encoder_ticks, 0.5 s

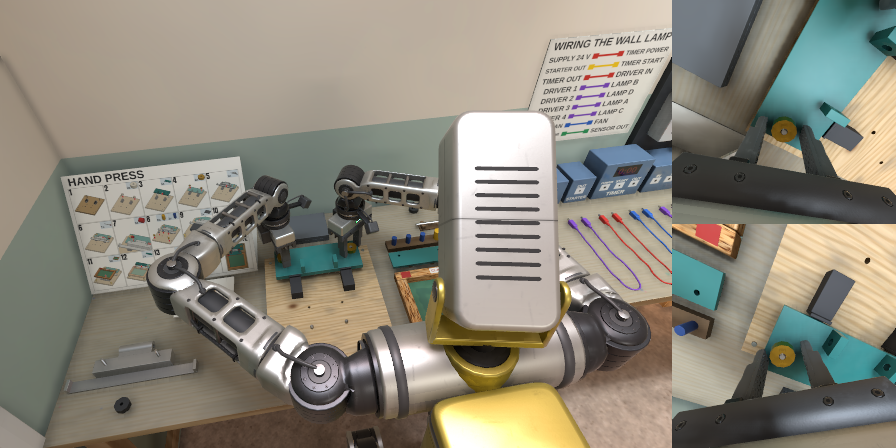R joints 95 -9 -95 54 -83 88 -154, 487 94 62, 0 0 -100, -61 79 0, 42. L joints 98 50 -99 90 96 -87 147, 488 269 63, 0 0 -100, -95 -30 0, 42. Torso joints 322. Base. Camera -216 229 814, 72 -10 -68, -17 -99 -3
3124,1942,971,2664,1103,3051,291,42,3167,2618,922,3076,3135,1054,3721,42,322,0,0,2048

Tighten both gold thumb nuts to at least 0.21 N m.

3124,1941,970,2663,1103,3051,301,16,3166,2619,924,3076,3134,1053,3710,16,322,0,0,2048
